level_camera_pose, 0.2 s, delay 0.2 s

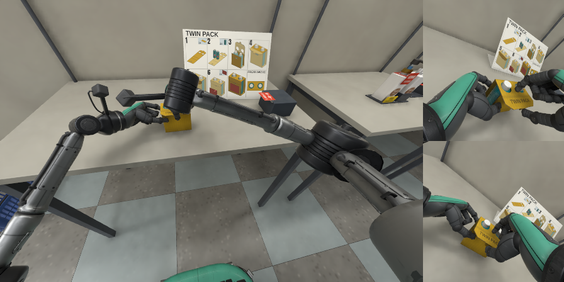R -103 271 397, -9 94 33, -23 -34 91, 20, tips 14 23 124, 15 74 126, 6 43 74, -9 40 66, -21 40 59. L -153 313 417, 88 42 20, 22 0 -98, 19, tips 17 -29 123, 17 -83 126, 6 -45 63, -10 -43 56, -22 -42 51. Base. Head -12 32. Camera 375, 3 72 70, 100 -5 0
R474568349491594533477466591020t500500500i500500500m500500500r500500500l500500500 L462578354588542520522500402019t500500500i500500500m500500500r500500500l500500500 B500500500 E500500

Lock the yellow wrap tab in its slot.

R474566350497599510476489596018t501499500i500495500 L462579354588542520522500402004t500474489i501530494l501500500
